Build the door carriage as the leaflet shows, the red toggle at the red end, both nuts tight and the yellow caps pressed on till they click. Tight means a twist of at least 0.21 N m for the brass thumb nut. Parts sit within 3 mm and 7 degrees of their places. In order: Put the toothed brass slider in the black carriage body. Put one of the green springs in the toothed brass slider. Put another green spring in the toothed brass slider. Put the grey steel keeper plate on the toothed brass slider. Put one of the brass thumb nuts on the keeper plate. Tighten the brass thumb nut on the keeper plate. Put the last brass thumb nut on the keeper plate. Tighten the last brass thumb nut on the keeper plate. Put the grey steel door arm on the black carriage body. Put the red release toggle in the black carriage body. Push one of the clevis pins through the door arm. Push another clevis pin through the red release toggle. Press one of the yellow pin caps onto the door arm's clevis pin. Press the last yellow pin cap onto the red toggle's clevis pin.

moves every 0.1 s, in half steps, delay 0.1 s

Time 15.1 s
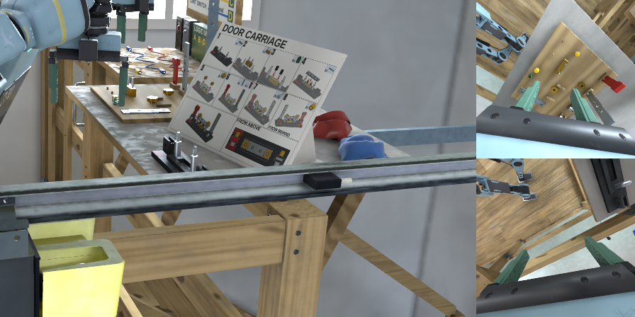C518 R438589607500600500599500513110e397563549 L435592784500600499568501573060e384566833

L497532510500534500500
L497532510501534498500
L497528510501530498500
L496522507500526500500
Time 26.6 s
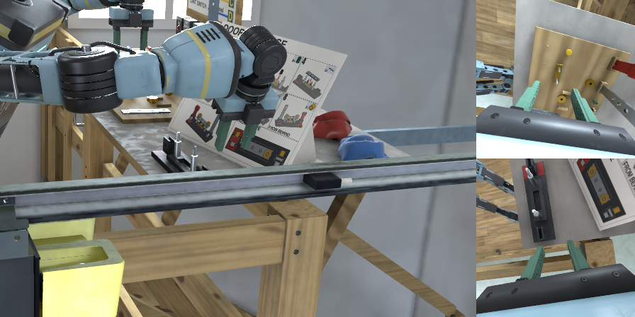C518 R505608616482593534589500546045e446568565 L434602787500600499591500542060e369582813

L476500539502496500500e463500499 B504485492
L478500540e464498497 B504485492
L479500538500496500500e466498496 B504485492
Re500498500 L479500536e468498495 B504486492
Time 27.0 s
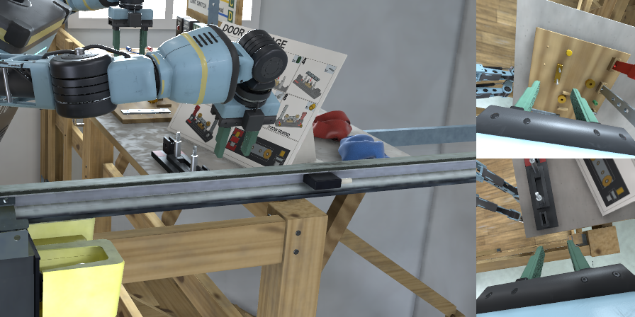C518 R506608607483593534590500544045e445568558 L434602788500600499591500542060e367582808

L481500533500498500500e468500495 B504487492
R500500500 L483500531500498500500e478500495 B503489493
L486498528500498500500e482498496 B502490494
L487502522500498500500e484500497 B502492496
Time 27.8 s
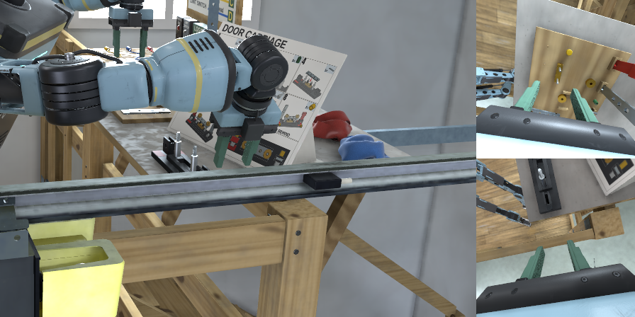C518 R506608594484593534591500541045e443567547 L434602787500600499591500542060e365581797

hold
hold
L500500500
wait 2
E503501
E517506
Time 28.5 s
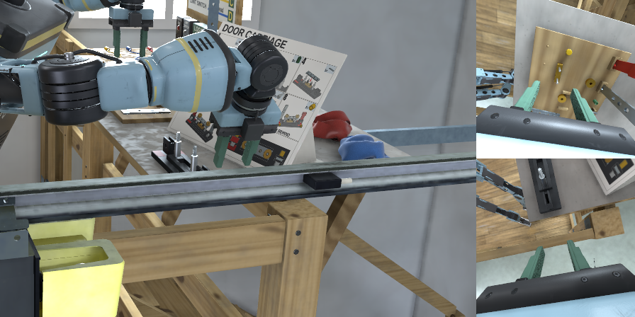C518 R506608594484593534591500541045e443567547 L434602787500600499591500541060e365581797

E541515
E570527
E600538
E626548
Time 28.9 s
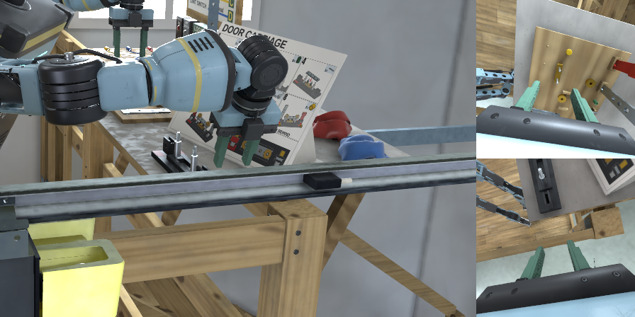C518 R506608594484593534591500541045e443567547 L434602787500600499591500541060e365581797

E646555
E660560
E665562
E664562
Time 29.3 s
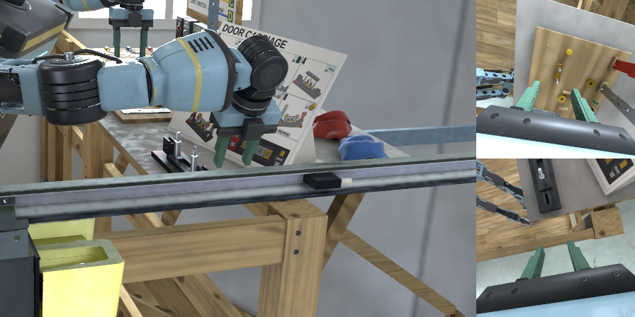C518 R506608594484593534591500541045e443567547 L434602787500600499591500541060e365581797

E655559
E639553
E616544
E587533
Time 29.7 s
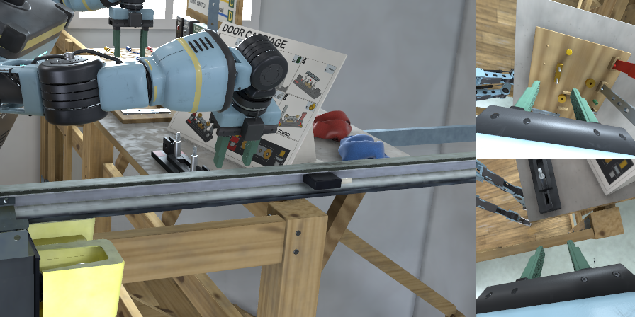C518 R506608594484593534591500541045e443567547 L434602787500600499591500541060e365581797

E554520
hold
hold
hold
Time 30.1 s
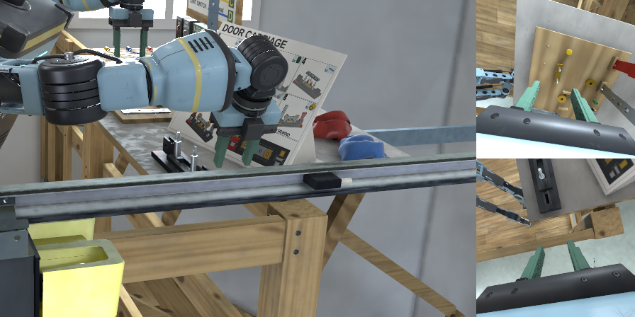C518 R506608594484593534591500541045e443567547 L434602787500600499591500541060e365581797

hold
hold
hold
L499512502500498500476
L501526504e484492497
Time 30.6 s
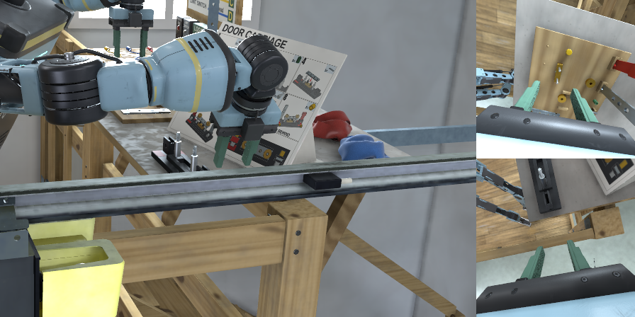C518 R506608594484593534591500541045e443567547 L434603787500600499591500542059e365581797

L500540506500496500500e479484495
L502548507500496500500e479482495
L502556507500496500500e479484495
L502560505503496499500e479486495
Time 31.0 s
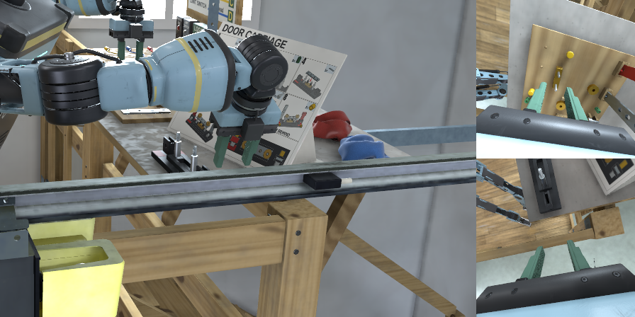C518 R506608594484593534591500541045e443567547 L434612789500600499590501544036e361579796

L501554504e487494495
L499546502500498500500e492500497
L500536500e496502499
L500524500e498504499
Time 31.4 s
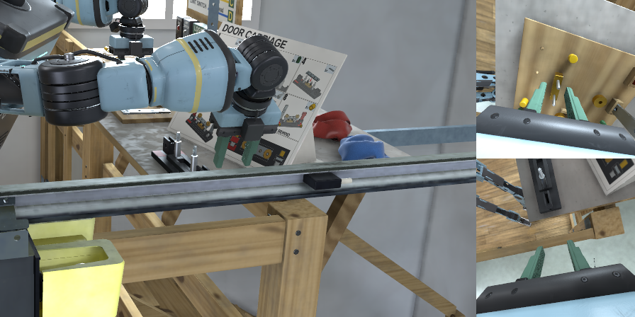C518 R506608594484593534591500541045e443568547 L434623789500600500589500546036e358577795

L500512500e498502499
L500504500
hold
hold
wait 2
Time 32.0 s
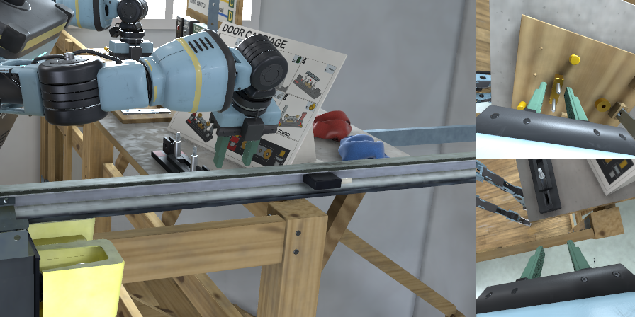C518 R506608594484593534591500541045e443567547 L434625789500600500589500546036e358577795

hold
hold
hold
L502502501
L503504499500500500464
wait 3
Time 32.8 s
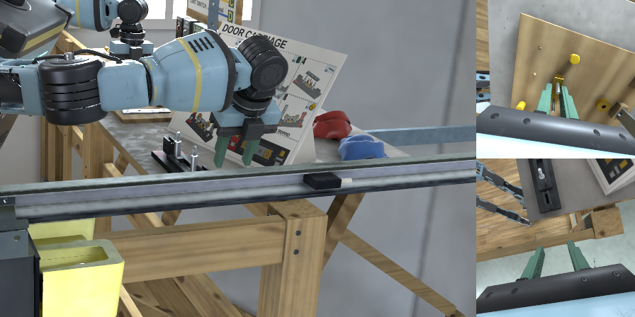C518 R506608594484593534591500541045e443567547 L435626789500600500589500546016e358577795

hold
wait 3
L498484499
L499464497
L503444491
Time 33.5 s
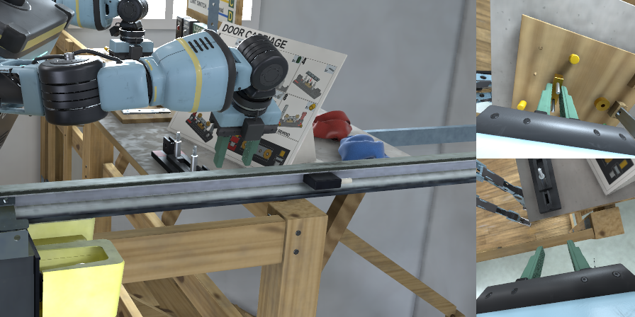C518 R506608594484593534591500541045e443567547 L434624789500600500589500546015e358577795

L509434482500502500500
L518444460e535486508
L529458440500504500500e547484510
L538472427500504500500e564494512
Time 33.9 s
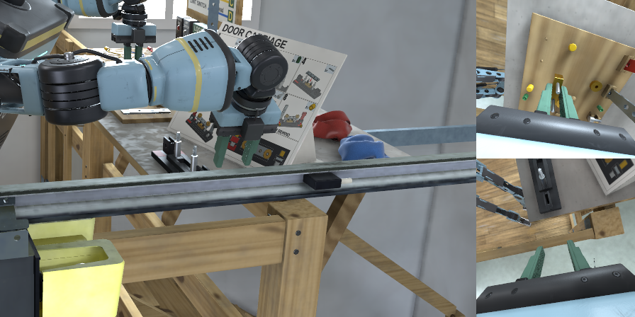C518 R506608594484593534591500541045e443567547 L438611781500600500590500544015e365575797

L540478421500504500500
L542480417500504500500
L542482415500504500500
L541488415
